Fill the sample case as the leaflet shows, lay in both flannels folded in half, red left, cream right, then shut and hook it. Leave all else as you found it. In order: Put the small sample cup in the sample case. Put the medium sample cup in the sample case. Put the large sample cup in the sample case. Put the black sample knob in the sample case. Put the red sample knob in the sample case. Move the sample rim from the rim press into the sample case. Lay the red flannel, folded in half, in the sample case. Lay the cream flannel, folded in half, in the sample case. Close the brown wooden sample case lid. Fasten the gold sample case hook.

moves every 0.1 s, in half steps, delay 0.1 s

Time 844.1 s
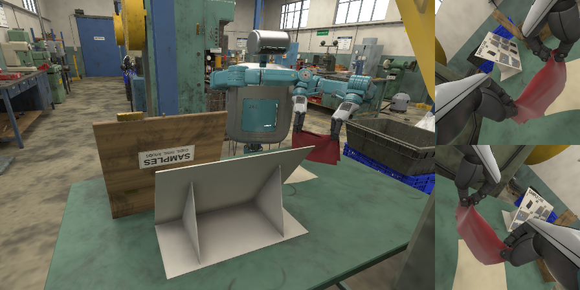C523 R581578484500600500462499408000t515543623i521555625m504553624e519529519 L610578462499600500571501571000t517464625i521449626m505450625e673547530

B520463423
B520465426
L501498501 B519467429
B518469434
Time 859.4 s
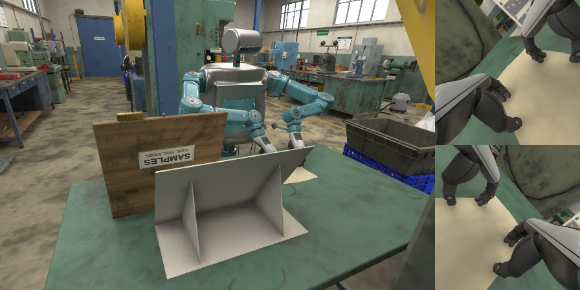C523 R558622485500600499558499418050t514514624i521579626m504579625e473561488 L592622498500600500478500598049t515485624i521421625m504421625e645566567

L501506501
hold
Ri500500499m501500500 Lt500501501
Lm501500501
hold
Rm500501500
Lt499501500
Rt502500501i500500501
hold
Rt501505500i500496500m500496500 Lt500495500i500504501m500505500
Ri500495500
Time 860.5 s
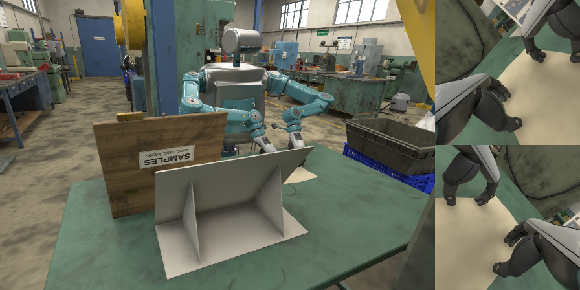C523 R558622485500600499558500418050t515514625i521579626m504579625e473561488 L593622498500600499478501597049t515485625i521421625m505421625e645566567

Ri500495500m500495500 Li500505500m500505500
Rt500505500i500495500m500495500 Lt500495500i500506500m499505500
Ri500495500 Lt500495500i500506500m499505500
Rt500504500i500495500m500495500 Li500505500m500505500
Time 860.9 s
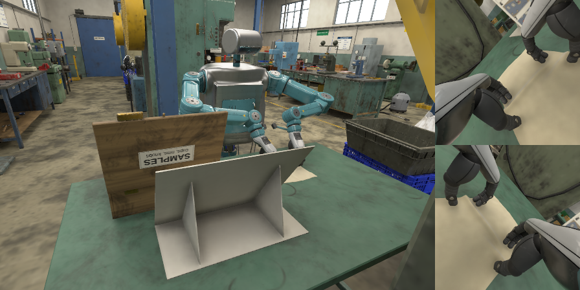C523 R558622485500600499558499418038t515519624i521572625m504573625e473561488 L592622498500600500478500598037t515481625i521428626m504429625e645566567

Rt500504500i500495500m500495500 Lt500495500i500506500m500505500
Rt500505500i500495500 Lt500495500i500506500m500505500
Ri500495500m500495500 Lt500494500i500506500m500505500
Rt501505500i500495500m500495500 Lt501494500i500506500m500505500
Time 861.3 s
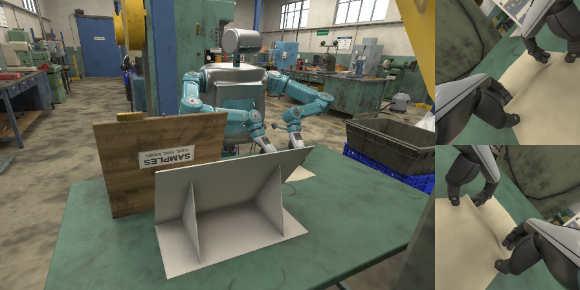C523 R558622485500600499558499418030t514522624i521567626m504568625e473561488 L592622498500600500478500598027t515476625i521435626m504435625e645566567

Rt501505500i500494500 Lt501494500i500506500m500505500
Rt501505500i500494500m500495500 Lt501493500i500506500m500505500
Rt500505500i500494500m500495500 Lt500494499i500506499m500505500
Rt500505500i500494500 Lt500494499i500506499m500505500
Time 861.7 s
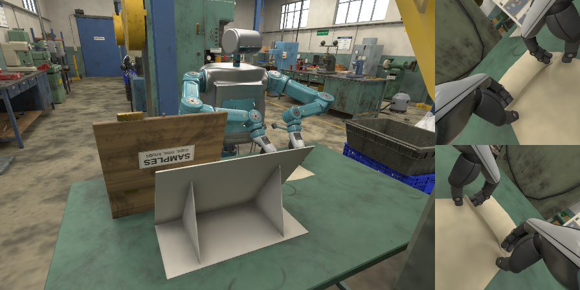C523 R558622485500600499558499418020t515526624i521561626m504563625e473561488 L592622498500600499478500598015t515471625i521440626m504440625e645566567

Rt500505500i500494500m500495500 Lt500494500i500506500m500505500
Rt500505500i500493499m500495500 Lm500505500
Rt500505500i499493499m500495500 Lt500496500i500505500m500504500
Rt500505500i499493499m500495500 L501508501t500494500i500506499m500505500
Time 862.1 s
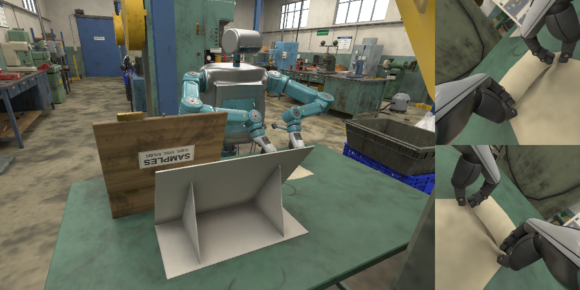C523 R558622485500600499558499418007t515532624i522554626m504556625e473561488 L592622498500600499478501598003t515464625i521447626m504447625e645566567

Rt500505500m500495500 Lt500494500i500506499m500505500
Rt500505500i500495499m500495500 Lt500494500i500505499m500505500
Rt500506500m500495500 Lt501495498i499503499m500502499
Rt500507500i500496499m500495500 Lt501485495i498510497m500505498
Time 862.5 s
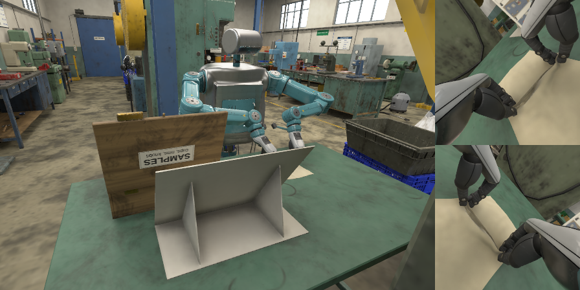C523 R558622485500600499558499418001t515535625i521551626m504551626e473561488 L592622498500600499478501598000t515463626i522449626m504450626e645566567

Rt501510497i499494497m500497498 Lt502476491i498515494m501508496
Rt502520493i498486494m500494496 Lt503471488i498518492m501509495
Rt503528488i497481491m500490494
Rt503529488 Li494515493m500509495
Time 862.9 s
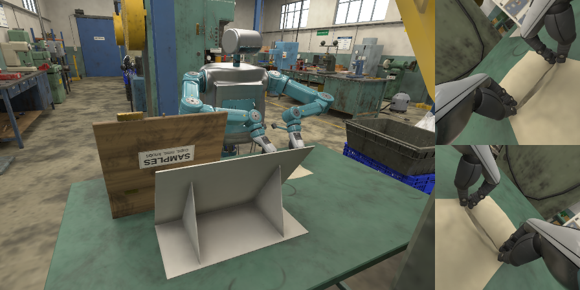C523 R558621485500600499558499418000t515536626i521549625m504549625e473561488 L592622498500600499478501598000t515462625i523452625m504451625e645566567

Rm501492496
hold
Rm502495498
hold
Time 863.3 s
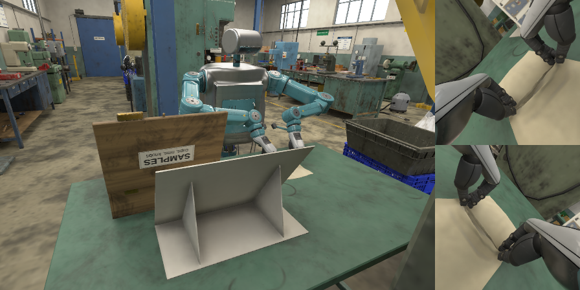C523 R558621485500600499558499418000t516537625i523550625m503546624e473561488 L592622498500600499478501598000t514461625i523452625m502451625e645566567

hold
Rm501494497
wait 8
R497502500501500501500 L504502501
R499494499 L503494503
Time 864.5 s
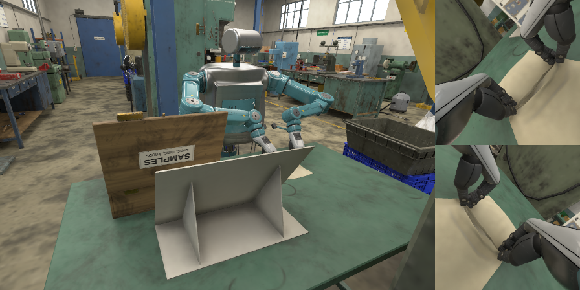C523 R558621485500600499558499418000t516537625i523550625m504546624e473561488 L592622498500600500478500598000t514461625i523452625m502452625e645566567

R497486497 L503484500
R497478500 L503478500
R497474500 L503474500
R498474496501498501500 L503476500
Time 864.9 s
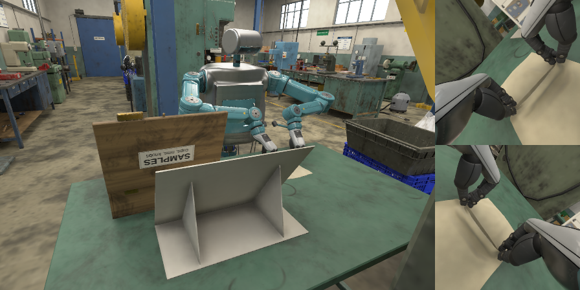C523 R558618485500600500558500418000t516537625i523550625m504546624e473560488 L592618498500600500478500598000t514461625i523452625m502452625e645565567

R498478496 L503478500500498500500
R497482497 L501480499
R497484497 L501482501
R499486499 L501486501
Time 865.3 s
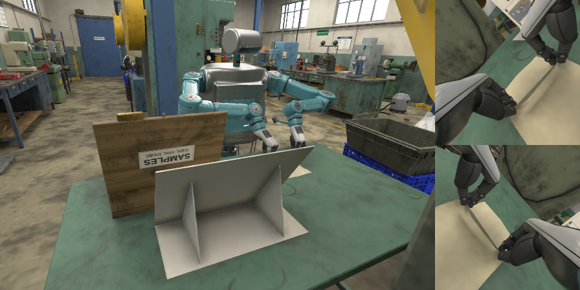C523 R558613485500600500558500419000t516537625i523550625m504546624e473557487 L592614498500600499477500597000t514461625i523452625m502452625e646563567

L501494501501500499500
hold
hold
R497488497 L501486499
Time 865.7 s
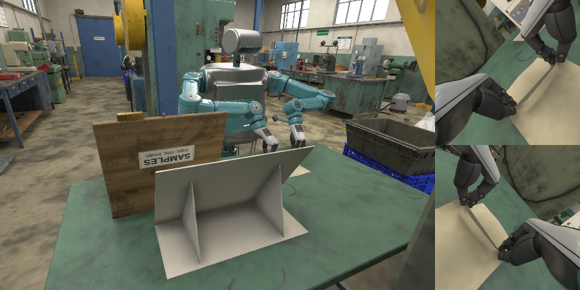C523 R558612485500600500558500419000t516537625i523550625m504546624e473556487 L592612498500600500477500597000t514461625i523452625m502452625e646562566

R499474499 L500472500
R499460499 L500460500
R497454500e501468496 L500456500
R499452501 L501452501
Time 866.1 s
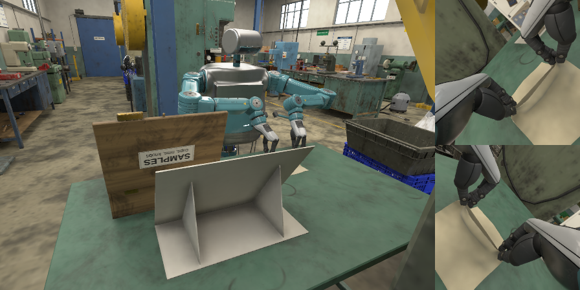C523 R558606485500600500558500419000t516537625i523550625m504546624e473554487 L592606498500600500477500597000t514461625i523452625m502452625e646560566

R499452501 L500452503e504470496
R500452503500502500500 L501452501500502500500
R501452501500504500500 L503452500
R504452501 L504452498500504500500
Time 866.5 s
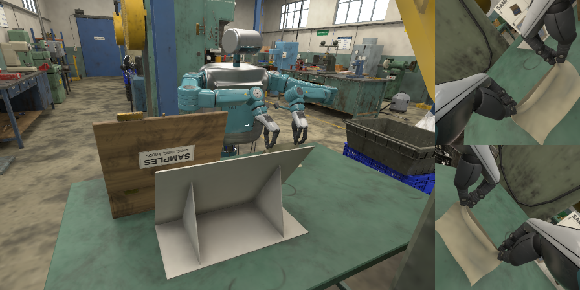C523 R558596485500600500558500418000t516537625i523550625m504546624e473547486 L592596498500600500478500597000t514461625i523452625m502452625e647555565

R504452501500504500500 L507452498500504500500
R507454504500506500500 L511456497500506500500
R510456504500508500500 L515458495500508500500
R516460506500512500500 L521460495500512500500
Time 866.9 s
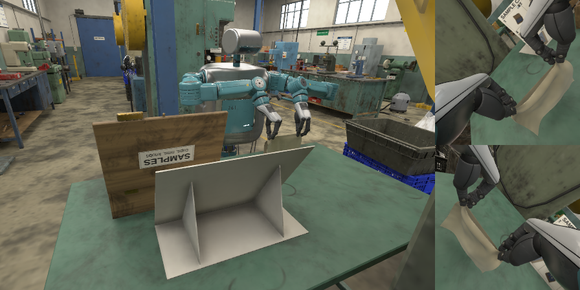C523 R560584486500600500554500416000t516537625i523550625m504546624e476541486 L595585497500600500482500598000t514461625i523452625m502452625e648549566

R520464508500516500500e537470507 L525462493500516500500
R526468510499518501500 L531466490500520500500
R530470514499518501500 L536468487500520500500
R532472516500520500500 L538470488500518500500
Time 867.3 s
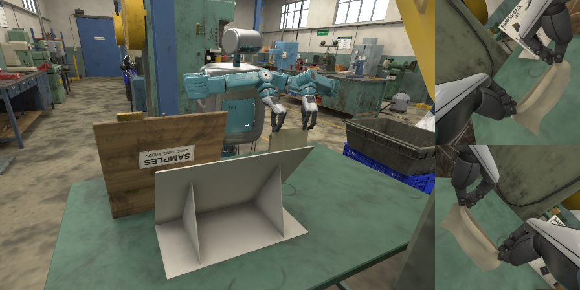C523 R565577488500600500543500410000t516537625i523549625m504546624e485536488 L601577495500600500495500600000t514461625i523452625m502452625e650546570

R530472514500520500500 L538472488500518500500
R530474514500518500500 L535476488500520500500i496515493
R530480514500518500500 L533478487500520500500
R529482513500520500500e542470522 L533480487500518500500
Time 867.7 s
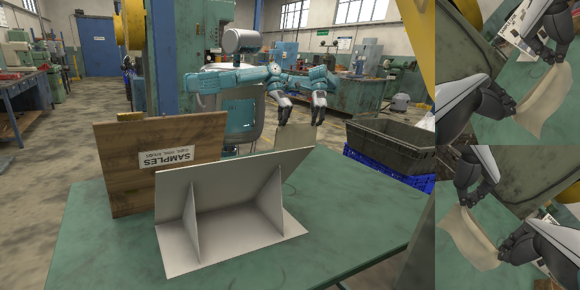C523 R571572491500600500531500405000t516537625i523549625m504546624e493533491 L607572493500600500508500600000t514461625i522452625m502452625e652545573

R527480511500520500500e541456526 L532482489500518500500i497516492
R527480511500518500500e537454531 L529484489500518500500e503490506
R529482513500518500500e537460531 L529484489500520500500
R529482513500518500500e540462536 L531484490499520499500e502492504
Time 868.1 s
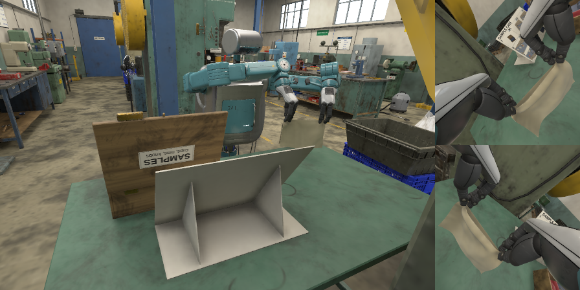C523 R578568493500600500517501401000t516537625i523549625m504546624e502525496 L614569491500600500521500598000t514461625i523452625m502451625e652543574

R530486514500518500500e540466536 L529488492500518500500e500502497
R527490511500516500500e537480534 L527492492500516500500e498504496
R524492509500514500500 L521492492500514500500
R519496509500512500500 L517496494500512500500
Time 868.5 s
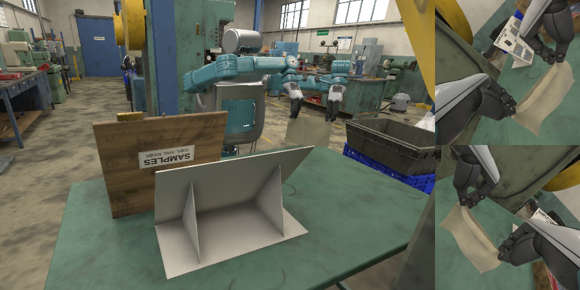C523 R584565496500600501504501400000t516537625i523549625m504546624e511519503 L620566489500600500534500594000t514460625i523452625m502451625e652543573

R516498506499508499500 L514498494500508500500
R509500502499504499500 L510500495
hold
hold
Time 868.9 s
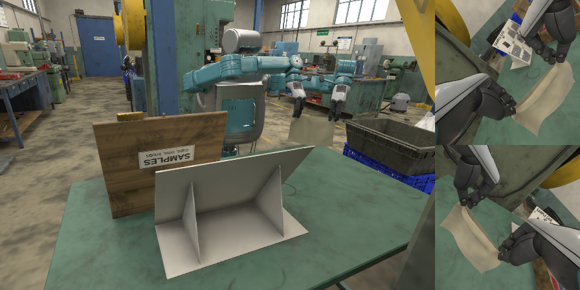C523 R587565497500600500499500400000t516537625i523549625m504546624e515519507 L622566488499600500539500592000t514460625i523452625m502451625e652543573

hold
hold
hold
hold
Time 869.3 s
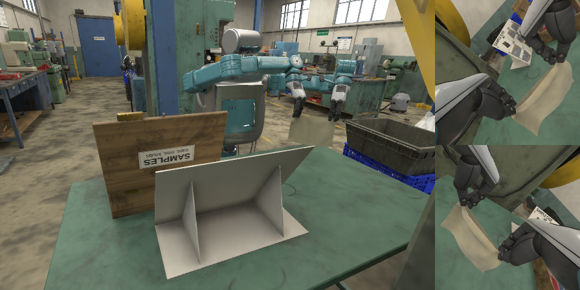C523 R587565497500600500499500400000t516537625i523549625m504546624e515519507 L622566488500600500539500592000t514460625i523452625m502451625e652543573

hold
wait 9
B500500498
B500500492
B501499482
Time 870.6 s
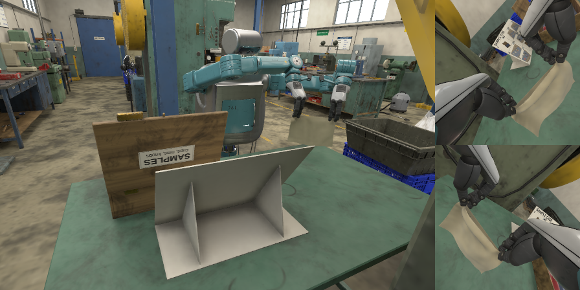C523 R587565497500600500499500400000t516537625i523549625m504546624e515519507 L622566488500600500539500592000t514460625i523452625m502451625e652543572

B502498471
B503498461
B503498452
B503497444
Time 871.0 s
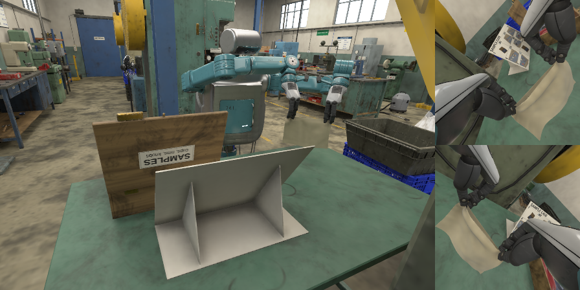C523 R577565491500600500490500400000t516537625i523549625m504546624e507519507 L612566479500600500546500589000t514460625i523452625m502451625e649543561

B503496437
B504496431
B504496427
B504496424
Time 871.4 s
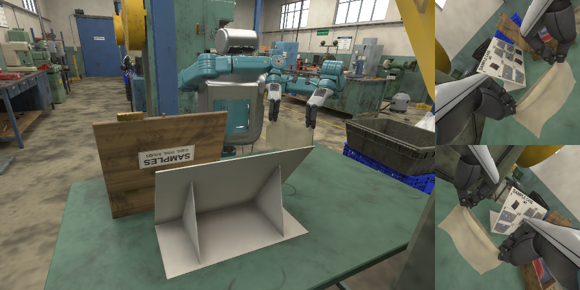C523 R555565480500600500472500404000t515537625i523549625m504546624e489519509 L586566461500600500562500578000t514460625i523452625m502451625e638543535

B504496423
B505496423
B505496424
B504496427
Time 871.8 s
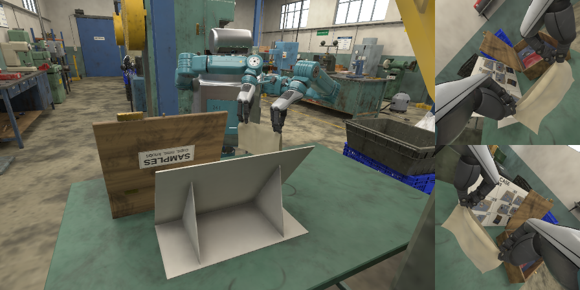C523 R521565472500600500447500415000t515538625i523549625m504546624e462519518 L546566446500600500581500559000t514460625i523452625m502451625e612543500

B503496432
L501498501 B503496438
B503497445
R500500500501500501500 Lt504474489 B503498453
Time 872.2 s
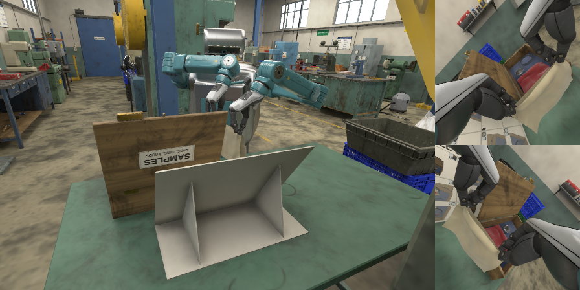C523 R496565472500600500433500426000t515538625i523549625m504546625e449519527 L517566442500600500590500543000t514460625i523452625m502451625e595543485

R500500500 B502498463
B502499473
B501499483
B501499493
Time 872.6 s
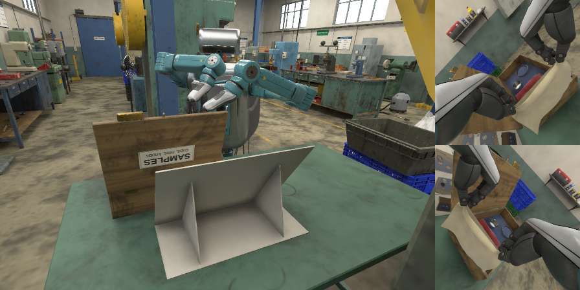C523 R481565475500600500424500435000t515538625i523549625m504546625e441519534 L497565442500600500595500532000t514460625i523452625m502451625e581543476

B506496498
B517489498
B529481497
B539474495
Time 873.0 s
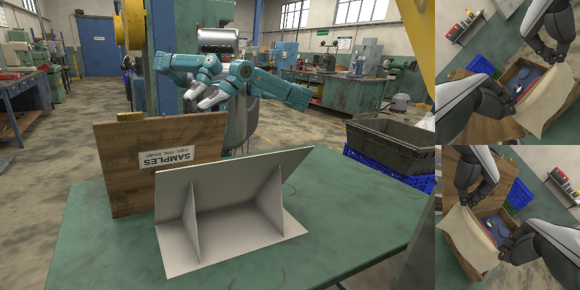C523 R477565474500600500423500436000t515538625i523549625m504546625e437519534 L493565441499600500595501531000t514460625i523452625m502451625e575543473

B546470494
B549468494
B549468494
B546470494
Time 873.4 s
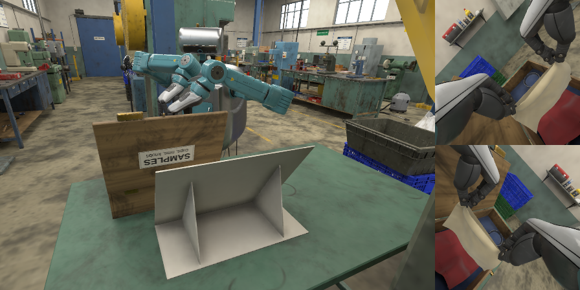C523 R450565462500600500422500437000t515538625i523549625m504546625e409519522 L465566429500600500596500529000t514460625i523452625m502451625e547543458

B540474495
B530480497
B519488498
B507495499
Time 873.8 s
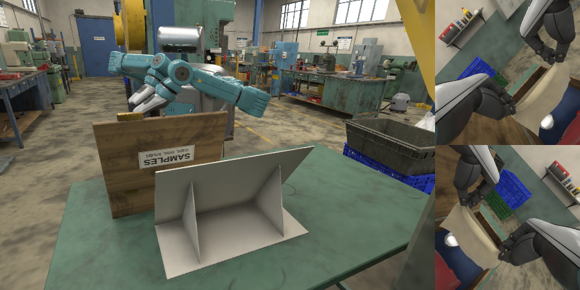C523 R432565454500600501421501438000t515538625i523549625m504546625e395519516 L447566421500600500596500528000t514460625i523452625m502451625e532543451

hold
hold
hold
hold
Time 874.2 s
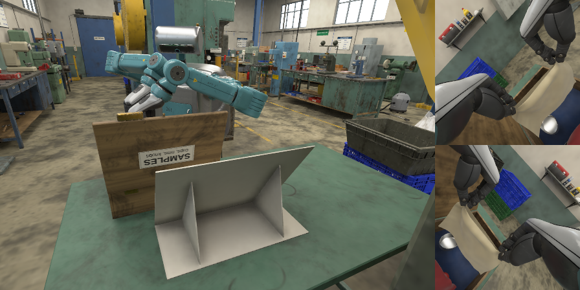C523 R430565454500600500421500438000t515538625i523549625m504546625e393519516 L445565421500600500596500528000t514460625i523452625m502451625e530543450

hold
hold
R500500500 L500500500
hold
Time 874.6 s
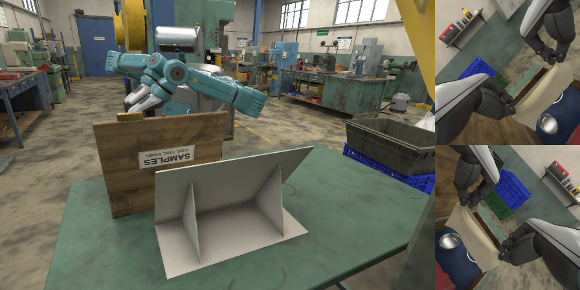C523 R430565454500600500421500438000t515538625i523549625m504546625e393519516 L445565421500600500596500528000t514460625i523452625m502451625e530543450

hold
hold
hold
hold
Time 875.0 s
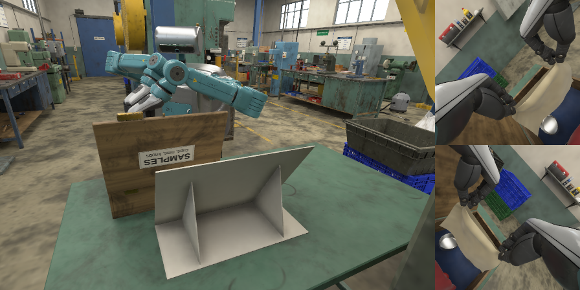C523 R430565454500600501421500438000t515538625i523549625m504546625e393519516 L445566420500600500596500528000t514460625i523452625m502451625e530543450

hold
hold
hold
hold
